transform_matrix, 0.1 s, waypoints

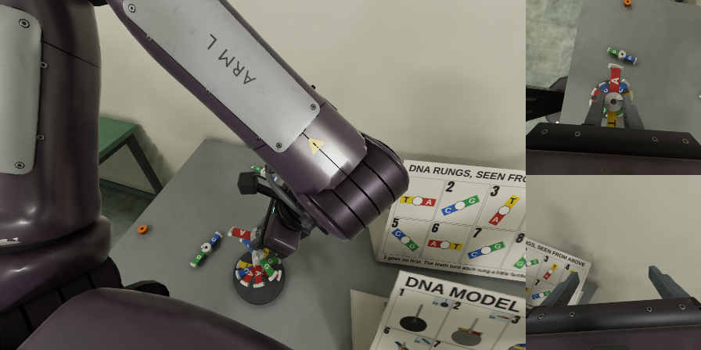R 509 -668 456, 91 36 -20, 41 -80 43, 110. L 296 126 234, -9 45 -89, 98 19 0, 27. Base. Head 26 47. Camera 125 31 621, 61 30 -73, 44 -90 0
right matrix: 0.002 0.409 0.913 0.509 0.475 -0.803 0.358 -0.668 0.880 0.433 -0.196 0.456; gripper: 0.110
left matrix: -0.172 0.981 -0.090 0.296 0.872 0.194 0.450 0.126 0.459 -0.001 -0.888 0.234; gripper: 0.027
base: 0.000 0.000 0.000
head: 0.455 0.820

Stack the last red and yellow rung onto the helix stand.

right matrix: 0.000 0.417 0.909 0.509 0.471 -0.802 0.368 -0.668 0.882 0.428 -0.196 0.456
left matrix: -0.163 0.983 -0.082 0.297 0.876 0.182 0.447 0.126 0.454 0.001 -0.891 0.227; gripper: 0.000
head: 0.441 0.819
